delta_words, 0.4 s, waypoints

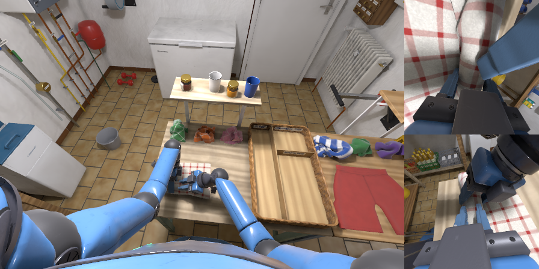R -98 843 302, -76 64 8, 10 0 100, 23. L -150 885 310, -5 83 -55, -8 -56 -83, 55. Base. Head 6 54. Camera 918, 0 81 58, 100 0 0

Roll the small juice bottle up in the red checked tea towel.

R down 6 L down 1 tipaway 0 close 6 B500500500
